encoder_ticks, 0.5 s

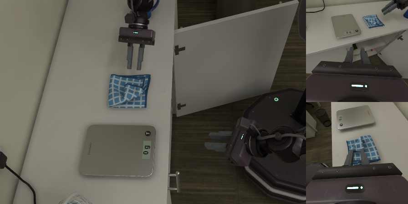R joints 66 97 -85 100 -27 26 -114, 508 -437 814, 61 46 -64, 60 -80 1, 21. L joints 82 40 -92 104 -29 -1 -99, 542 -60 857, 31 -76 -57, -93 -37 0, 21. Torso joints 585. Camera 898 213 1734, -31 -45 -84, -75 66 -8
2798,3156,1086,3182,1746,2339,747,21,2985,2505,997,3229,1715,2041,921,21,585

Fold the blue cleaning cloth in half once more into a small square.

2784,3073,1088,3107,1748,2336,739,36,2985,2505,997,3229,1715,2041,921,21,585
